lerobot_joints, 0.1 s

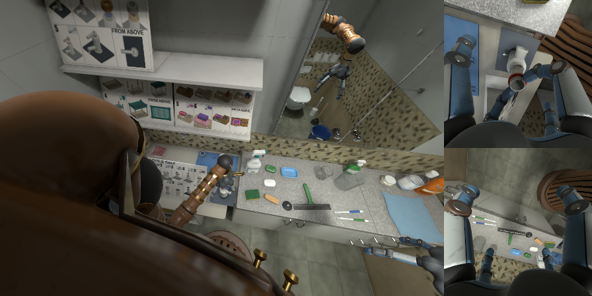R joints 105 76 -99 133 74 -93 -61, 388 -507 478, 0 0 -100, 0 100 0, 195, tips 0 -110 179, 109 0 179, 0 109 179, -109 0 179. L joints -19 -15 14 117 4 -105 89, 409 231 186, -5 0 -100, -12 -99 1, 33, tips 0 27 163, 116 0 177, -1 -26 163, -116 0 177. Torso joints 687. Base. Head 33 54. Camera 94 36 1122, 49 32 -81, 54 -84 0
{"right_j1.pos": 105.2, "right_j2.pos": 76.3, "right_j3.pos": -99.2, "right_j4.pos": 133.4, "right_j5.pos": 73.9, "right_j6.pos": -92.9, "right_j7.pos": -61.0, "right_grip.pos": 100, "right_thumb_x.pos": 0.0, "right_thumb_y.pos": -109.6, "right_thumb_z.pos": 178.9, "right_index_x.pos": 109.4, "right_index_y.pos": -0.1, "right_index_z.pos": 179.0, "right_middle_x.pos": 0.0, "right_middle_y.pos": 109.4, "right_middle_z.pos": 179.0, "right_ring_x.pos": -109.4, "right_ring_y.pos": -0.1, "right_ring_z.pos": 179.0, "left_j1.pos": -18.7, "left_j2.pos": -14.9, "left_j3.pos": 14.0, "left_j4.pos": 116.6, "left_j5.pos": 4.3, "left_j6.pos": -104.9, "left_j7.pos": 89.1, "left_grip.pos": 17, "left_thumb_x.pos": 0.0, "left_thumb_y.pos": 27.4, "left_thumb_z.pos": 163.1, "left_index_x.pos": 115.6, "left_index_y.pos": 0.1, "left_index_z.pos": 177.2, "left_middle_x.pos": -0.5, "left_middle_y.pos": -25.5, "left_middle_z.pos": 162.9, "left_ring_x.pos": -116.1, "left_ring_y.pos": 0.2, "left_ring_z.pos": 176.7, "t1.pos": 687.3, "forward.pos": 0.0, "left.pos": 0.0, "turn_left.pos": 0.0, "pan.pos": 32.9, "tilt.pos": 54.1}

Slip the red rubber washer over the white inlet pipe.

{"right_j1.pos": 105.2, "right_j2.pos": 76.3, "right_j3.pos": -99.2, "right_j4.pos": 133.4, "right_j5.pos": 73.9, "right_j6.pos": -92.9, "right_j7.pos": -61.0, "right_grip.pos": 100, "right_thumb_x.pos": 0.0, "right_thumb_y.pos": -109.6, "right_thumb_z.pos": 178.9, "right_index_x.pos": 109.3, "right_index_y.pos": -0.1, "right_index_z.pos": 179.0, "right_middle_x.pos": 0.0, "right_middle_y.pos": 109.3, "right_middle_z.pos": 179.0, "right_ring_x.pos": -109.3, "right_ring_y.pos": -0.1, "right_ring_z.pos": 179.0, "left_j1.pos": -18.7, "left_j2.pos": -14.9, "left_j3.pos": 13.9, "left_j4.pos": 116.0, "left_j5.pos": 4.3, "left_j6.pos": -104.1, "left_j7.pos": 89.1, "left_grip.pos": 9, "left_thumb_x.pos": 0.0, "left_thumb_y.pos": 23.4, "left_thumb_z.pos": 160.7, "left_index_x.pos": 115.5, "left_index_y.pos": 0.1, "left_index_z.pos": 177.2, "left_middle_x.pos": -0.2, "left_middle_y.pos": -20.3, "left_middle_z.pos": 159.7, "left_ring_x.pos": -115.8, "left_ring_y.pos": 0.2, "left_ring_z.pos": 176.9, "t1.pos": 687.3, "forward.pos": 0.0, "left.pos": 0.0, "turn_left.pos": 0.0, "pan.pos": 32.9, "tilt.pos": 54.1}
